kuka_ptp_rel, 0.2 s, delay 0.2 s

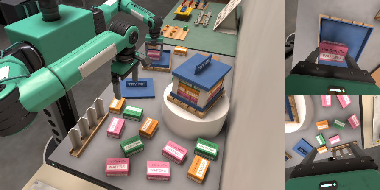R joints 108 34 -86 110 -71 98 -102, 491 -101 286, 0 0 -100, 0 -100 0, 110. L joints 99 108 -106 132 83 -87 -47, 313 506 71, 0 0 -100, 94 33 0, 84. Torso joints 587. Base. Camera 832 -608 778, -36 66 -66, 88 48 0

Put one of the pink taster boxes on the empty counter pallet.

L: GRIP(76.6)
